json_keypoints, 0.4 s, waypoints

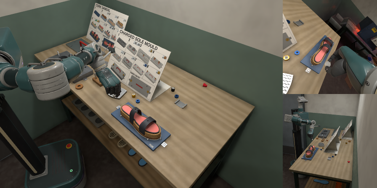R 506 -217 146, 0 0 -100, 48 -88 0, 7, tips 15 31 124, 15 63 125, 7 45 63, -10 42 56, -22 42 51. Base. Camera 399 -909 772, 25 70 -68, 94 -34 -1
{"arm": {"points": [505.6, -217.2, 266.4, 499.2, -205.1, 146.4, 512.2, -229.2, 146.4], "thumb": [15.2, 31.5, 124.0], "index": [15.2, 63.0, 125.2], "middle": [6.6, 44.7, 63.2], "ring": [-10.0, 42.3, 55.9], "little": [-21.9, 41.9, 50.5]}, "base": [0.0, 0.0, 0.000]}

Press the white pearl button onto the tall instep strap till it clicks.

{"arm": {"points": [556.5, -286.9, 267.4, 552.9, -277.7, 147.4, 561.3, -295.8, 147.5], "thumb": [16.3, 45.2, 119.9], "index": [17.2, 49.8, 121.0], "middle": [6.6, 44.8, 63.2], "ring": [-10.4, 41.8, 56.4], "little": [-21.5, 41.9, 50.4]}, "base": [0.0, 0.1, 0.000]}
